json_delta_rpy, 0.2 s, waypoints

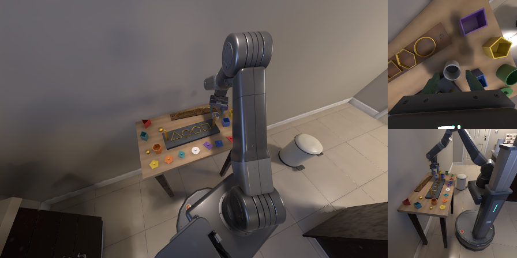R 367 487 888, 0 0 -100, 70 -72 0, 64. Base. Head 54 52. Camera -126 64 1519, 35 49 -79, 81 -58 0

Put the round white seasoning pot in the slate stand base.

{"arm": {"position": {"x": -0.8, "y": -0.8, "z": -8.7}}, "base": {"forward": 0.2, "left": -0.1, "turn_left": 0.0}}
